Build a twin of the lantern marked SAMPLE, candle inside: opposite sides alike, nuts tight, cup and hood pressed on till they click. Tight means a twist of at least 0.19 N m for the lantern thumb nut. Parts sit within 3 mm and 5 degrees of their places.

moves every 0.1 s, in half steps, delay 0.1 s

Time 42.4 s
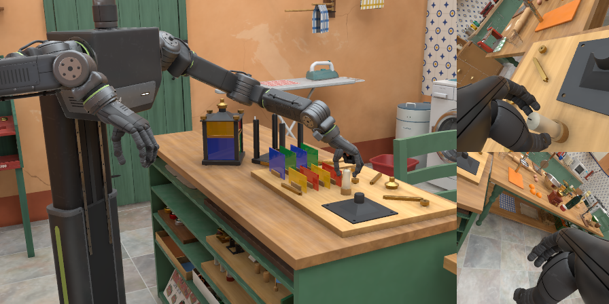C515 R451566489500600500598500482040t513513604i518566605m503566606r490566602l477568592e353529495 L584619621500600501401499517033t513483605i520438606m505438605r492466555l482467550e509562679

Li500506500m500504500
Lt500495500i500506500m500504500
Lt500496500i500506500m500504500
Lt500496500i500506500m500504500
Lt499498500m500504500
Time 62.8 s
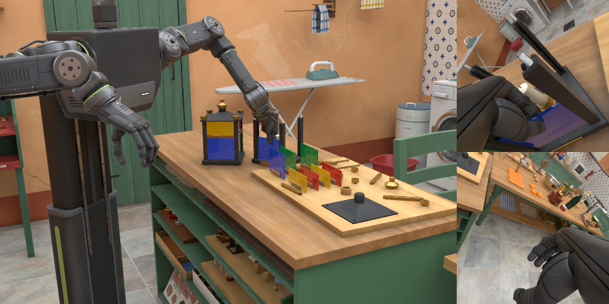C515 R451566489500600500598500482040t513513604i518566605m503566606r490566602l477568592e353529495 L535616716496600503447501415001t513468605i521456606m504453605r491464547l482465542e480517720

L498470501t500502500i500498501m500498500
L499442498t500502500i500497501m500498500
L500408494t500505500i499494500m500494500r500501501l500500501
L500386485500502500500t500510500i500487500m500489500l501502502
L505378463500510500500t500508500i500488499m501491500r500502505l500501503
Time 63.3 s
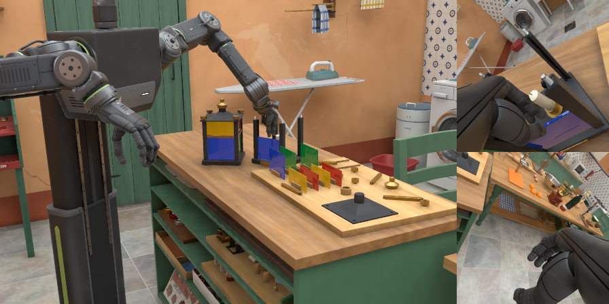C515 R451566489500600500598500482040t513513604i518566605m503566606r490566602l477568592e353529495 L535607716496600503448501415009t512472605i520452607m504448605r491464547l481465543e477512721

L509388436497522499500m501496501r500501504l501502505
L514426405497538499500i500497498m501500500
L515472382497552499500r500500504l500500503
L511518370497560499500r500501504l500500502
L505548370495562497500
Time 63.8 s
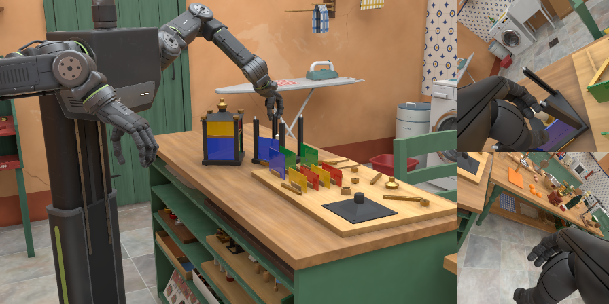C515 R450566489500600500598500482040t513513604i518566605m503566606r490566602l477568592e353529495 L537591700498600503431501428024t512479605i520442605m505442605r491466553l482467548e472505721

L500566376495560497500
L496574384495556497500l501500501
L493568399496546499500
L489552421496534499500
L490532451497520499500
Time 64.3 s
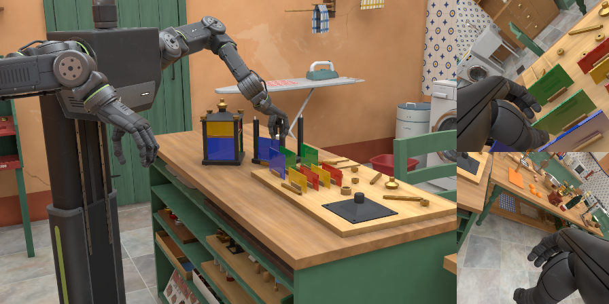C515 R451566489500600500598500482040t513513604i518566605m503566606r490566602l477568592e353529495 L538604676499600501409500459024t512479605i520442605m505442605r491467555l482467550e481517720

L492516475497510499500
hold
L497500499
hold
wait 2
L496520501500498500500
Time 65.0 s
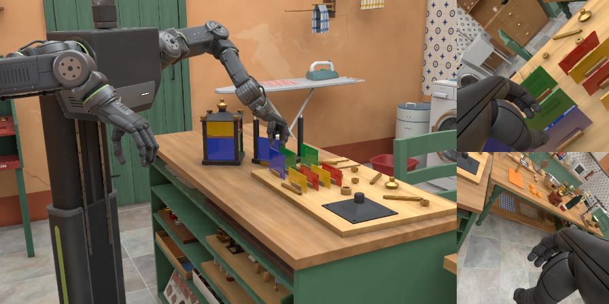C515 R451566489500600500598500482040t513513604i518566605m503566606r490566602l477568592e353529495 L537607671500600500406500465024t512479605i520442605m505442605r491467555l482467550e484521719

L495540504t500496499i500502500m500502500
L495554504i500504500m500504500
L497554503
L496538501t500498500i499500500m499500500
Lt501494499i499501500m500502499r500499499l500500499
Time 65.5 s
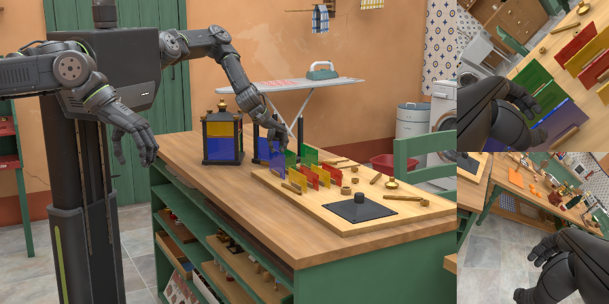C515 R451566489500600500598500482040t513513604i518566605m503566606r490566602l477568592e353529495 L537615672500600500406500465017t513476604i520446605m505446605r491467555l482467550e487526717

L496506501t500501500i500499500m500500501r500499500l500500501
Lt500498500i500502500m500503500r500500499l500500499
Lt500501501m500501501r500500501l500500501
Lt500497501i500504501m500505500
Lt500497500i500504500m500505500
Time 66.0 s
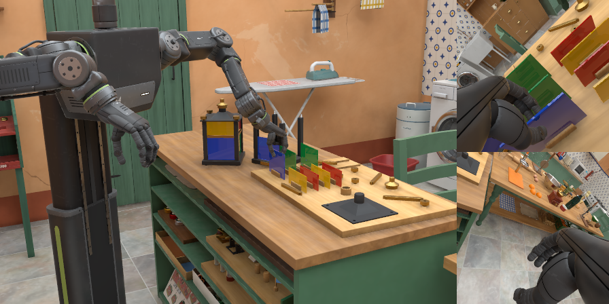C515 R451566489500600500598500482040t513513604i518566605m503566606r490566602l477568592e353529495 L537616672500600500406500465013t513473604i519447605m505448605r491466555l482467550e487527717

Lt500495500i500505500m500506500
Lt500495500i500506500m500505500
Lm500505500
Lt500495500i500506500m500505500
Lt500496499i500502499m500502499r500500499
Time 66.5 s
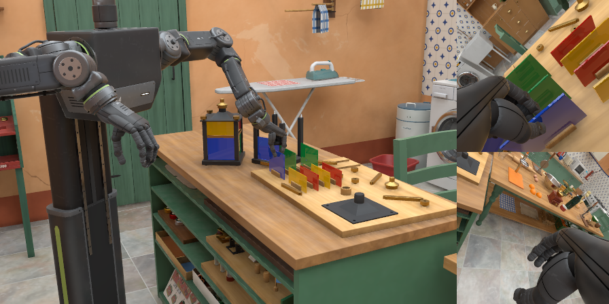C515 R451566489500600500598500482040t513513604i518566605m503566606r490566602l477568592e353529495 L537616672500600500406500465002t513469605i520453606m505454606r491466556l482467550e487527717

Lt500492497i499503498m500503497r500500498l500500498
Lt501487494i499504497m499505496r500500497l501500498
hold
Lt501488496i499506498m499507497r500500498l501500498
Lr500500498
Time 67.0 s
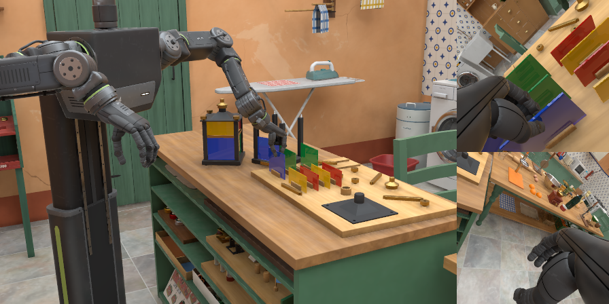C515 R451566489500600500598500482040t513513604i518566605m503566606r490566602l477568592e353529495 L537617672500600500406500465000t513467604i520454605m505455605r491466553l482467548e487527717

Lr500500498l500500498
Lr500500498l500500498
hold
Lr500500498l500499498
hold
L498494501r500499498l500499498
L498482501
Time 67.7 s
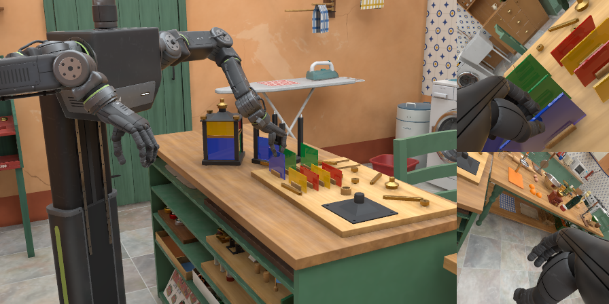C515 R451566489500600500598500482040t513513604i518566605m503566606r490566602l477568592e353529495 L537616672500600500406500465000t513467605i520455605m505455605r492466549l482466544e487527717

L498464501
L499446503
L497446503r500499499l500499499
L496462501
hold
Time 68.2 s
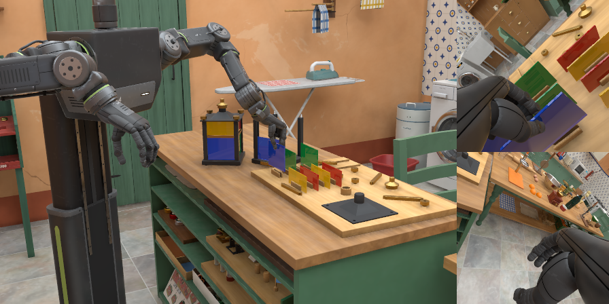C515 R451566489500600500598500482040t513513604i518566605m503566606r490566602l477568592e353529495 L537609672500600500407500464000t513467605i520455605m505455605r492465548l482465543e485522718

L500492500
hold
hold
L501468504
L502434508
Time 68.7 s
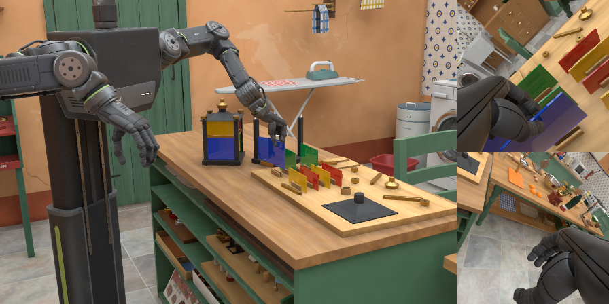C515 R451566489500600500598500482040t513513604i518566605m503566606r490566602l477568592e353529495 L537607672500600500407500464000t513467605i520455605m505455605r492465547l482465543e484520719

L511394520500498500500e456444514
L517370534500496500500e440434517
L530366555500490500500
L538372574500486500500
L546388592500480500500
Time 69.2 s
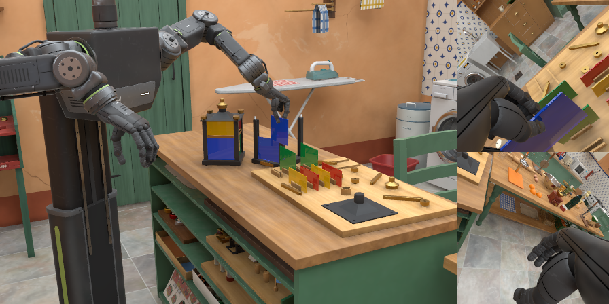C515 R451566489500600500598500482040t513513604i518566605m503566606r490566602l477568592e353529495 L541583680500600501408500460000t513467605i520455605m505455605r492465547l482465543e473508722

L550406610500476500500
L547424628500472500500
L545438639500470500500
L538454650502470499500
L531466656502470499500
